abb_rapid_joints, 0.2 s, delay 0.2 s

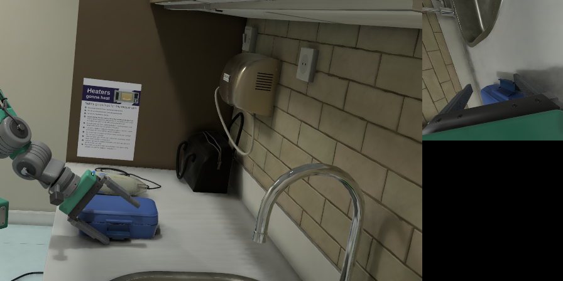R joints -9 -14 44 111 -30 -10 -118, 532 244 65, 59 59 -55, -38 -39 -84, 110. Torso joints 505. Camera 1334 -703 575, -50 84 -22, 83 54 14
MoveAbsJ [-9.1,-14.3,43.5,111.5,-29.8,-10.4,-117.6], vmax, fine, tool0;
g_MoveTo 110.0;
Set_torso [505.0];

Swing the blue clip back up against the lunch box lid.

MoveAbsJ [-8.7,-15.7,42.2,111.8,-29.9,-8.3,-116.6], vmax, fine, tool0;
